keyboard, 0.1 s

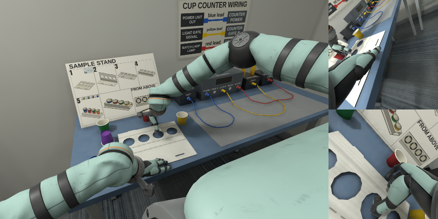R -62 435 566, 4 99 -13, -34 13 93, 33, tips 12 8 92, 13 70 93, 5 36 62. L -49 448 303, 9 99 -9, -40 -4 -91, 25, tips 47 -87 62, 22 -120 81, 4 -129 86. Base. Camera 444, -2 51 86, 100 4 0

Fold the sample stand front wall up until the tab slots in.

L> x15
